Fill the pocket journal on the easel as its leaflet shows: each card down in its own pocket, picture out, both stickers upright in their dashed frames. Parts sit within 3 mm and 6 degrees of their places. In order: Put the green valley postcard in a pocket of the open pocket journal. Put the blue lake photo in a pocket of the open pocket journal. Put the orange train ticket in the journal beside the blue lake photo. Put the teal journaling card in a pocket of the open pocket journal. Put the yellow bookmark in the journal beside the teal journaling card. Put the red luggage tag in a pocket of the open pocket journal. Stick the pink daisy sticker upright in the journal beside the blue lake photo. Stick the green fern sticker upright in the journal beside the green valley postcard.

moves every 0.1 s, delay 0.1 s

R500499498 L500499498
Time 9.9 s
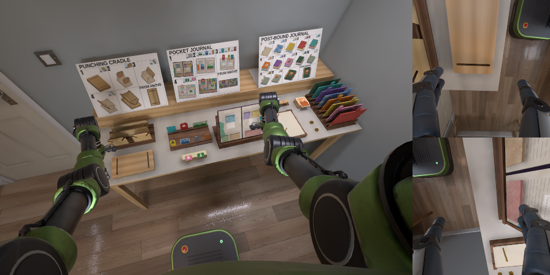C558 R576710381500600500482500598126t500425646i512574647m488574647e563627316 L380710344500600500518500402126t500575645i512426647m488426647e415627289

hold
R500499499500498500500
R500498499501496500500
R500496500502494499500 L501499499
R500495500502492499500
R500494501503489498500
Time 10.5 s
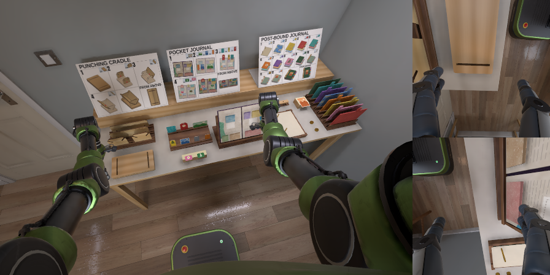C558 R576710381500600501477499597126t500425646i512574647m488574647e562628315 L380710344500600500518500402126t500575645i512426647m488426647e415627289

R500493500503486498500
R500492500503483497500
R500490501504481497500
R499490501504480497500
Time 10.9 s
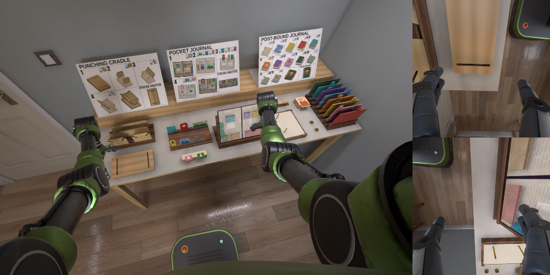C558 R576708382502600504462497592126t500425646i512574647m488574647e560632311 L380710344500600500518500402126t500575645i512426647m488426647e415627289

R499490502504480497500
R499491501504480497500
R499491501504480497500
R500491501505480497500
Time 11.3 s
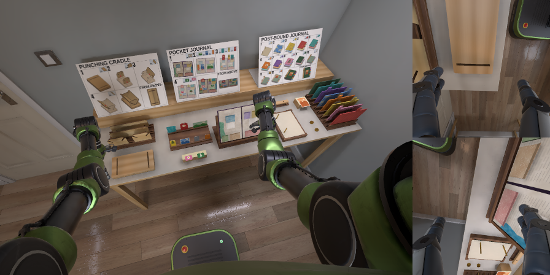C558 R576704383504599510440494579126t500425646i512574647m488574647e558636305 L380710344500600500518500402126t500575645i512426647m488426647e416626289

R500491501505480497500
R500491502505480497500
R500491502504480497500
R500491502504480497500
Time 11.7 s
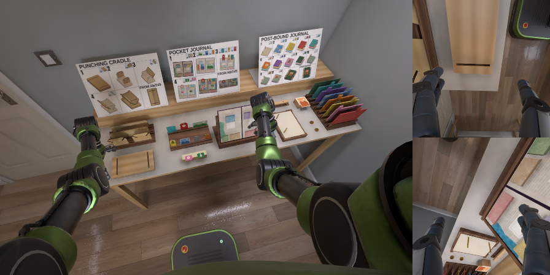C558 R576702384504599516425492566126t500425646i512574647m488574647e556639299 L380710344500600500518500402126t500575645i512426647m488426647e416626289

R500490502504480497500
R500491502504480497500
R500490502505480497500
R500491501505480497500
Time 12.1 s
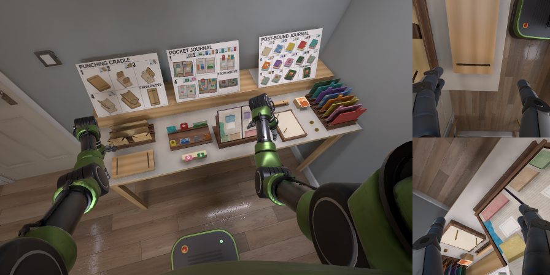C558 R575699385503598521412493546126t500425646i512574647m488574647e556642294 L380710344500600500518500402126t500575645i512426647m488426647e415626289

R500491501505480497500
R500491501504480497500
R501490502504480497500
R501491502504481497500
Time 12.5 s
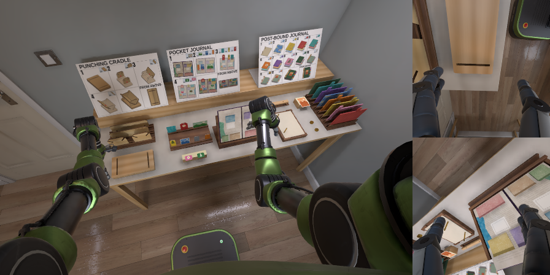C558 R575696386501597526403494525126t500425646i512574647m488574647e556645289 L380710344500600500518500402126t500575645i512426647m488426647e415626289

R501491502505481497500
R500491502505481497500
R500491502505481497500
R500492502504483497500
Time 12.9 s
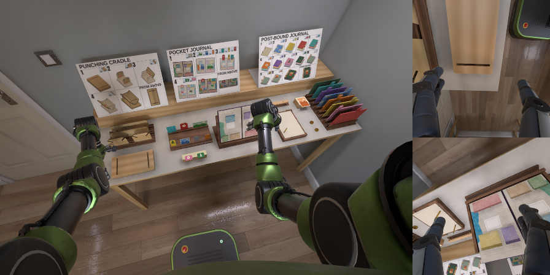C558 R575693387498595530400497503126t500425646i512574647m488574647e556647284 L380710344500600500518500402126t500575645i512426647m488426647e415626289

R500493502503485498500
R500494501503488498500
R501496500502491499500
R501497500502494499500
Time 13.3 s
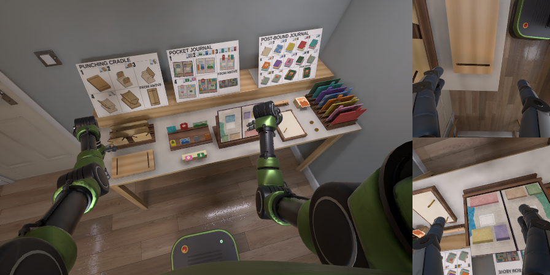C558 R575691388495594533401499486126t500425646i512574647m488574647e556648281 L380710345500600500518500402126t500575645i512426647m488426647e415626290

R501498500501496500500
R500499499
hold
hold
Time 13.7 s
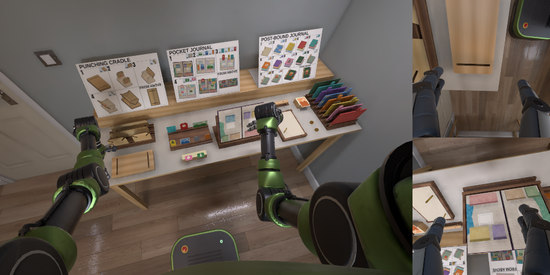C558 R575691389494594533402500481126t500425646i512574647m488574647e556648280 L380710345500600500518500402126t500575645i512426647m488426647e415626289

hold
hold
R501499498
R501498498
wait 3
R501500498
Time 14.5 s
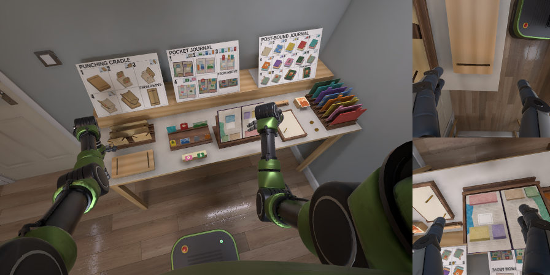C558 R575691388494594533402500481126t500425646i512574647m488574647e556648280 L380710345500600500518500402126t500575645i512426647m488426647e415626289

R502500497 B501500501
R505499494500501500500 B502501503
R508499492 B504501505
R512499489500502500500 L500499499 B506501506
R515500486500502500500 B508502508
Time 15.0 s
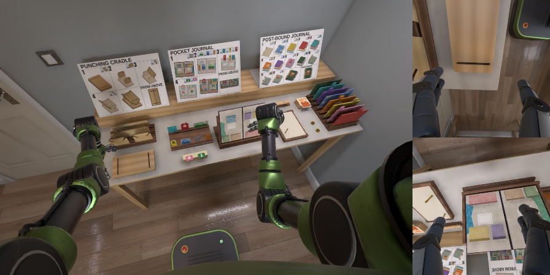C558 R576690388494594533402500482126t500425646i512574647m488574647e556648280 L378710345500600500519500402126t500575645i512426647m488426647e414626290

R519500483500503500500 B509503510
R521499480500503500500 B510503511
R523499476500503500500 B511503513
R526499474500503500500 B513503514
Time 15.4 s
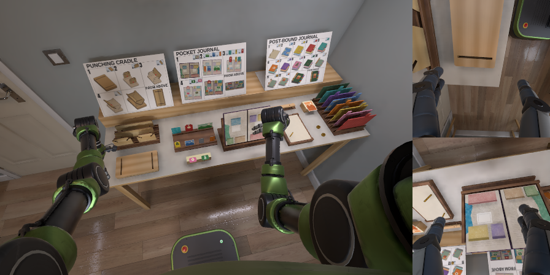C558 R577695386494594534401500485126t500425646i512574647m488574647e552654279 L374715348500600500519500402126t500575645i512426647m488426647e410631293

R528500471500504500500 B514503515
R530500470500505500500 B514504516
R531500468500505499500 B515504517
R532499466500505499500 B516504518
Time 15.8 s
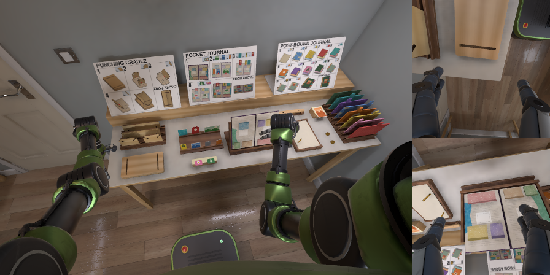C558 R586694379495594534401499486126t500425646i512574647m488574647e555654273 L375714344500600500521500402126t500575645i512426647m488426647e412630290

R532499464500505500500 B516504518
R532499463500505500500 B516505518
R532500462500505500500 B516504518
R531500462500504500500 B516504518
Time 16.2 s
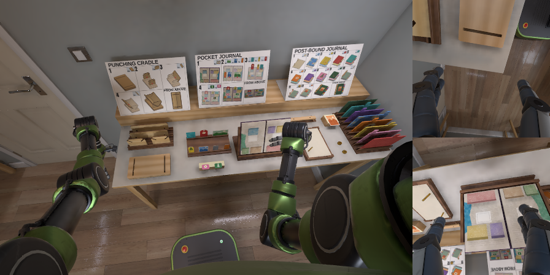C558 R600692366498594534400500494126t500425646i512574647m488574647e555653265 L378712347500600500519500402126t500575645i512426647m488426647e413628292

R530500463500504500500 B515504517
R529500464500505499500 B515504517
R527499465500505499500 B514504516
R525499466500504499500 B513504515
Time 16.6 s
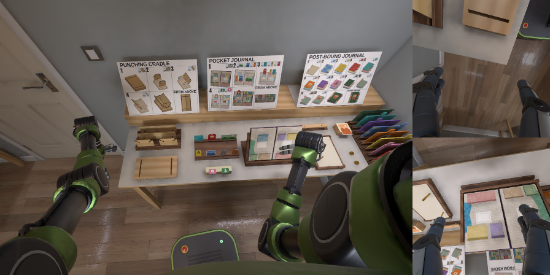C558 R608696354499594534400500498126t500425646i512574647m488574647e553657258 L376716343500600500521500402126t500575645i512426647m488426647e412632290

R523499468500504500500 B512503514
R521500470500503500500 B512503513
R519500474500503500500 B510503511
R516500477500503500500 B509502510
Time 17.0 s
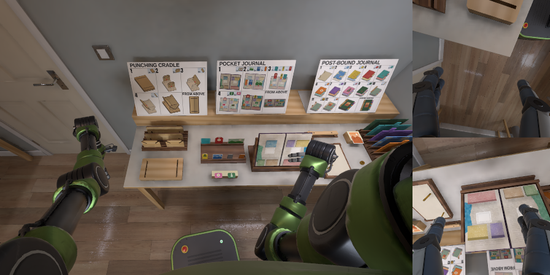C558 R615695344501594534400500503126t500425646i512574647m488574647e549656254 L375715345500600500520500402126t500575645i512426647m488426647e411630291

R513499480 B507501508
R511499483500502500500 B506501506
R509500487 B504501504
R506500491 B502501503
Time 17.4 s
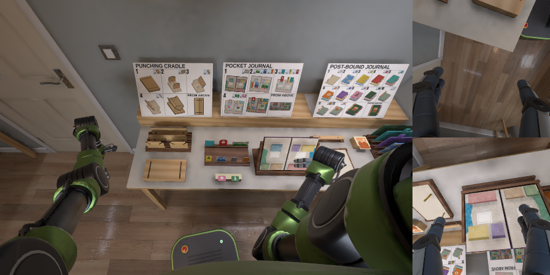C559 R622696336502594535400500507126t500425646i512574647m488574647e549658252 L378716348500600500518500402126t500575645i512426647m488426647e413632293

hold
hold
R501500498500501500500
hold
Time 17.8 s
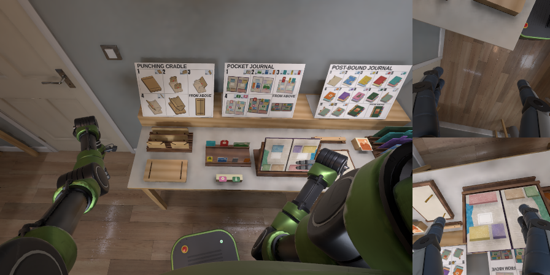C558 R628696333502594534400500508126t500425646i512574647m488574647e553658250 L382716347500600500517500402126t500575645i512426647m488426647e417632292

hold
hold
R500499499
hold
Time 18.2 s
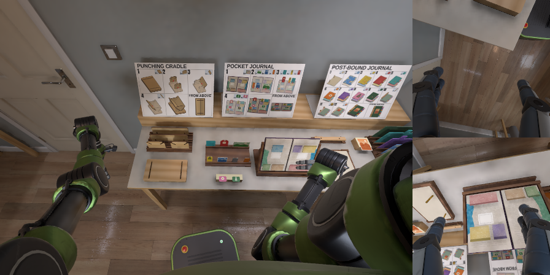C558 R627696333503594534400500509126t500425646i512574647m488574647e553658250 L382716347500600500517500402126t500575645i512426647m488426647e417632292

hold
hold
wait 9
R494500500t500501500i500499500m500499500
R487500501t500503500i500497500m500497500
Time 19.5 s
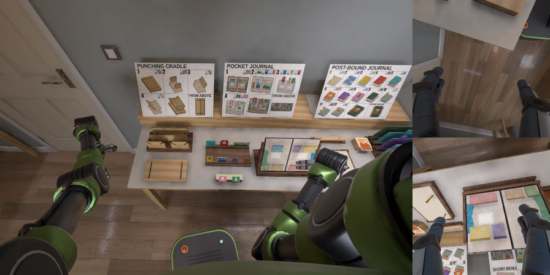C558 R627696333503594534400500509126t500425646i512573647m488573647e553658250 L382716347500600500517500402126t500575645i512426647m488426647e417632292

R475499504t500506503i500495502m500495502
R466499507t500503500i500498500m500498500
R460499509t500504501i500497501m500497501
R457501509t500513502i500490502m500490502
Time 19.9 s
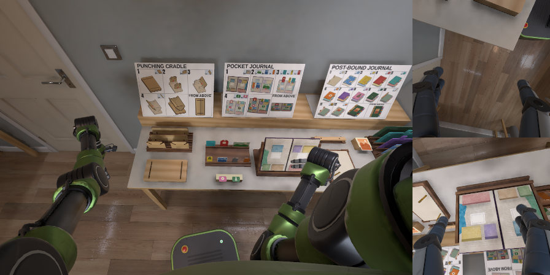C558 R618696335503594534400500509122t500431647i512569648m488569648e551657246 L382716347500600500517500402126t500575645i512426647m488426647e417632292

R456501509t500502499i500498499m500498499
R456501509t500499498i500500498m500499498
R457500509t500498497i500501498m500501498
R459499509t500503500i500498500m500499500
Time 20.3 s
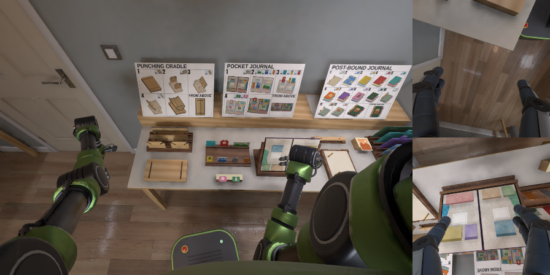C558 R603697338503594534400500509114t500434646i512565647m488565647e551657242 L382716347500600500517500402126t500575645i512426647m488426647e417632292

R465499507500500500500t500515502i500489502m500489502
R473500506t500503500i500498500m500498500
R484500503t500509501i500492501m500492501
Rt500493498i500504498m500504498
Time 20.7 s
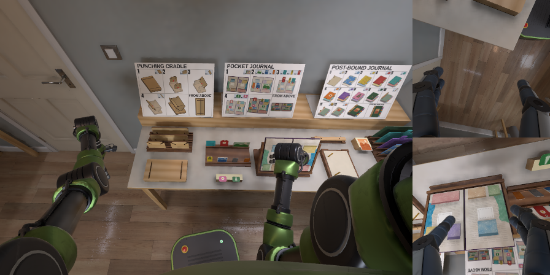C558 R593697341504594534400501509099t500443647i512559648m488559648e553657240 L382716347500600500517500402126t500575645i512426647m488426647e417632292

Ri500504499m500504499
hold
hold
hold
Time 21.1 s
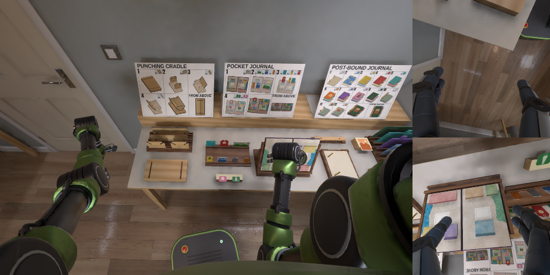C558 R593697341503594534400500509109t500437645i512563647m488563647e553657240 L382716347500600500517500402126t500575645i512426647m488426647e417632292

R492500501t500499500
R482501502
R472501503
R467501504
R463501505
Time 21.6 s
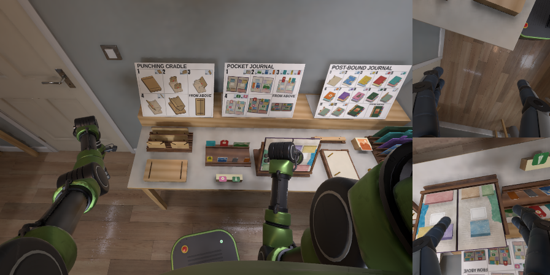C558 R587697342503594534400500509110t500436645i512563647m488563647e554657240 L382716347500600500517500402126t500575645i512426647m488426647e417632292

R459502507
R457503508
R455504509
R456505511
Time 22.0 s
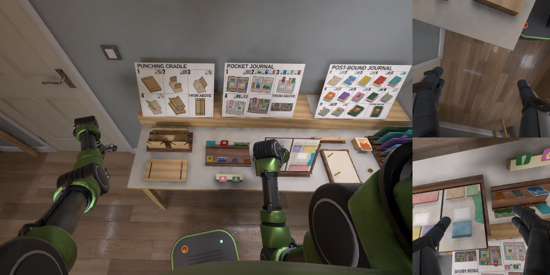C558 R571698345504594534400501509110t500436645i512563647m488563647e557657242 L382716347500600500517500402126t500575645i512426647m488426647e417632292

R457505513
R460506514
R464506514
R469506514
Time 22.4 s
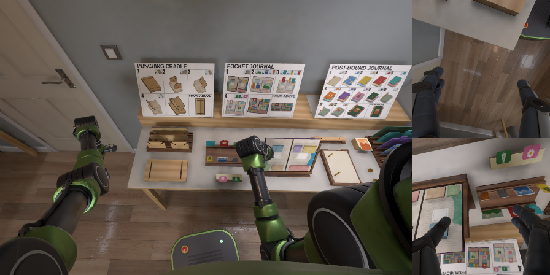C558 R559700349504594534400501509110t500436645i512563647m488563647e558658248 L382716347500600500517500402126t500575645i512426647m488426647e417632292

R474505513
R483504509
hold
hold
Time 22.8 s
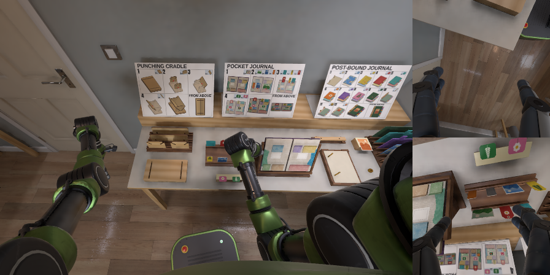C558 R551702353504594534400501509110t500436645i512563647m488563647e557658253 L382716347500600500517500402126t500575645i512426647m488426647e417632292

hold
hold
R501502506500499500500
R501505513501497500500t500501501
R501508522502495499500t500505501i500497500m500497500
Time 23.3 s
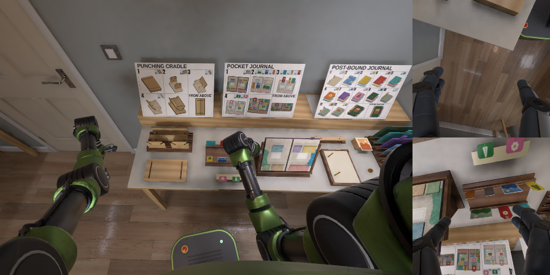C558 R551702354503594534400500508110t500436645i512563647m488563647e556658255 L382716347500600500517500402126t500575645i512426647m488426647e417632292

R502510527503494499500t500502500i500498500m500498500
R503511532504493498500t500506501i500496501m500496501
R504512535505492498500t500500499i500499500m500499500
R503515536505492498500t500503500i500498500m500498500
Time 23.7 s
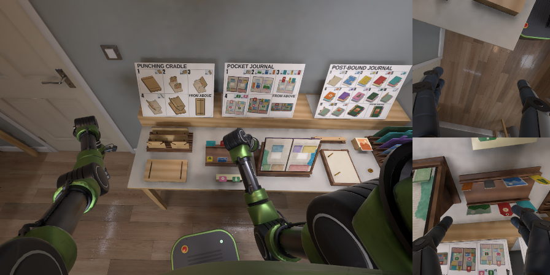C558 R551706364502593537400502502102t500440646i512560647m488560647e555658260 L382716347500600500517500402126t500575645i512426647m488426647e417632292

R503518535505492498500t500498499i500502499m500502499
R504523531504494499500i500501500m500501500
R506527526i500501500m500501500
R508528521t500499500
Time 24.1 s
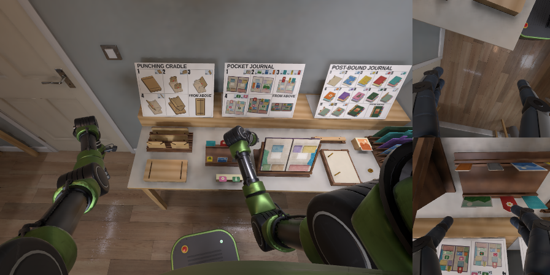C558 R552712375501591541400504493104t500439645i512560647m488560647e553657267 L382716347500600500517500402126t500575645i512426647m488426647e417632292

R509528516501499500500
R508525512
R507520508
R505512505
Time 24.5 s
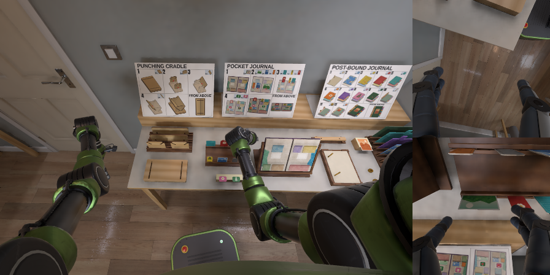C558 R555722381500591542400504492105t500439645i512560647m488560647e553656272 L382716347500600500517500402126t500575645i512426647m488426647e418632292

R503506502
hold
hold
hold
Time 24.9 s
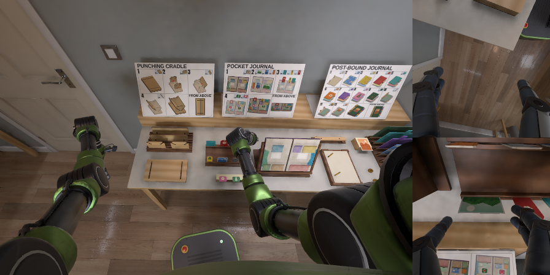C558 R556724382500591542400504492105t500439645i512560647m488560647e553656273 L382716347500600500517500402126t500575645i512426647m488426647e417632292

R500503498
R501507498t500501500
R501511497i500499500m500499500
R500512498
R500513498
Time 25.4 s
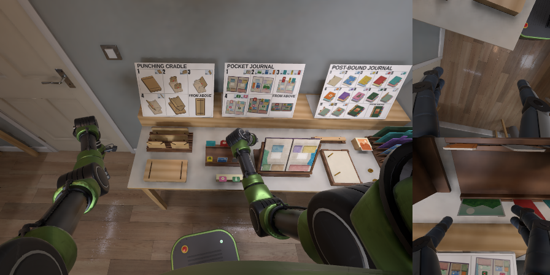C558 R556726381500591542400504492104t500439645i512560647m488560647e553656273 L382716347500600500517500402126t500575645i512426647m488426647e417632292

R500511498
R501508498
hold
hold
